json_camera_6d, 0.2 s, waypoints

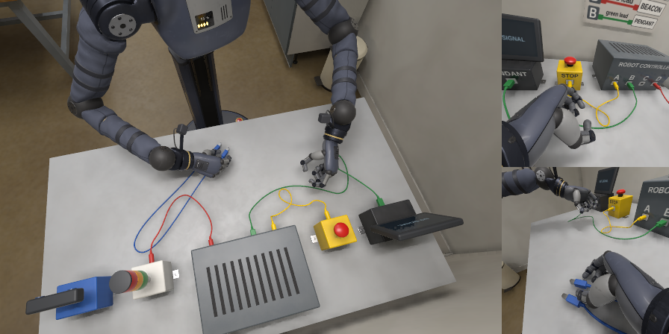R -98 -43 890, 33 -28 90, 87 47 -17, 13, tips 15 27 124, 15 67 125, 6 43 74, -10 40 66, -22 39 60. L 175 31 804, -66 53 54, -40 -85 34, 14, tips 17 -27 106, 17 -68 108, 6 -44 74, -10 -40 66, -21 -40 59. Base. Camera 826, 2 -38 -92
{"right": {"position": [-0.098, -0.043, 0.890], "rotation": [0.376, -0.836, -0.399, 0.865, 0.471, -0.171], "gripper": 0.013, "thumb": [0.015, 0.027, 0.124], "index": [0.015, 0.067, 0.125], "middle": [0.006, 0.043, 0.074], "ring": [-0.010, 0.040, 0.066], "little": [-0.022, 0.039, 0.060]}, "left": {"position": [0.175, 0.031, 0.804], "rotation": [-0.643, -0.010, -0.766, -0.397, -0.851, 0.344], "gripper": 0.014, "thumb": [0.017, -0.027, 0.106], "index": [0.017, -0.068, 0.108], "middle": [0.006, -0.044, 0.074], "ring": [-0.010, -0.040, 0.066], "little": [-0.021, -0.040, 0.059]}, "base": [0.000, 0.000, 0.000]}

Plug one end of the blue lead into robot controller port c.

{"right": {"position": [-0.098, -0.043, 0.896], "rotation": [0.379, -0.836, -0.398, 0.864, 0.474, -0.172], "gripper": 0.011, "thumb": [0.015, 0.030, 0.124], "index": [0.014, 0.064, 0.125], "middle": [0.006, 0.043, 0.074], "ring": [-0.010, 0.040, 0.066], "little": [-0.021, 0.039, 0.060]}, "left": {"position": [0.174, 0.031, 0.804], "rotation": [-0.643, -0.010, -0.766, -0.397, -0.851, 0.344], "gripper": 0.014, "thumb": [0.017, -0.027, 0.106], "index": [0.017, -0.068, 0.108], "middle": [0.006, -0.043, 0.074], "ring": [-0.010, -0.041, 0.068], "little": [-0.021, -0.040, 0.059]}, "base": [0.000, 0.000, 0.000]}
